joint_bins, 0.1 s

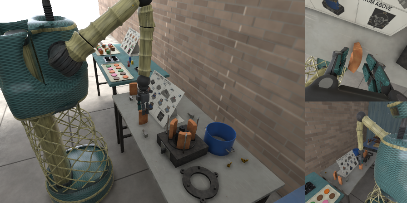R joints 129 0 -5 134 -42 6 38, 493 -253 120, -1 0 -100, 2 -100 0, 52. Torso joints 706. Base. Camera 14 -1231 892, 41 73 -54, 88 -47 3

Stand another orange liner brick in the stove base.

127 128 128 127 128 129 128 118 128 128 128 128
